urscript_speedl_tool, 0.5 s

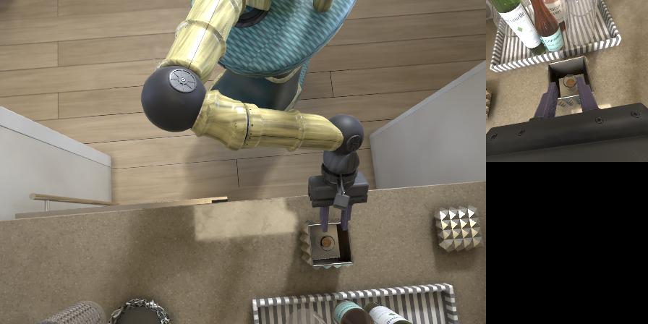R 199 805 -16, 7 66 -74, -100 0 -9, 32. Camera 1916, 0 99 15, 100 0 0

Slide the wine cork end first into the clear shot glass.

speedl(in_tool([-0.009, -0.001, -0.098, 0.00, 0.20, 0.01]), a=5)
rq_move(180)
